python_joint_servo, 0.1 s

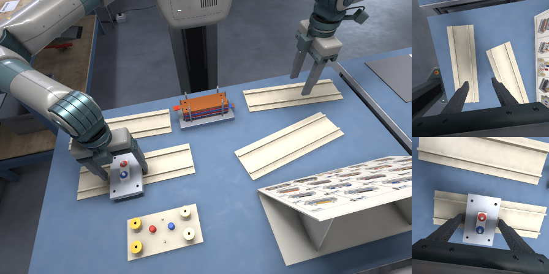R joints 80 50 -83 97 -97 89 45, 625 -327 34, 0 0 -100, -3 100 0, 108. L joints 92 52 -86 124 -86 94 -17, 497 250 130, 0 0 -100, 100 2 0, 68. Torso joints 658. Base. Camera 954 -119 603, -56 7 -82, 20 98 -5
right.servo_j([1.388, 0.877, -1.456, 1.691, -1.691, 1.554, 0.783])
right.gripper.move(0.108)
left.servo_j([1.603, 0.913, -1.499, 2.165, -1.503, 1.641, -0.298])
left.gripper.move(0.068)
torso.move(0.658)
base.move(0.000, 0.000, 0.000)

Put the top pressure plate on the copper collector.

right.servo_j([1.387, 0.870, -1.456, 1.686, -1.692, 1.554, 0.785])
right.gripper.move(0.077)
